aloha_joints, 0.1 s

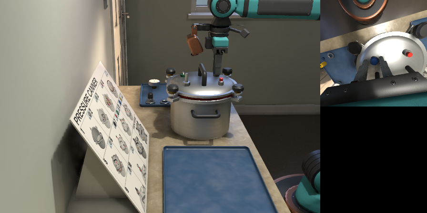R joints 6 -14 103 0 91 -1, 512 -49 1058, 0 0 -100, 10 100 0, 32. Camera 820 1115 1439, -9 -91 -40, -100 9 0
[0.110, -0.238, 1.791, 0.001, 1.585, -0.012, 0.29]

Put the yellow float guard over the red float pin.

[0.110, -0.236, 1.771, 0.001, 1.604, -0.012, 0.29]
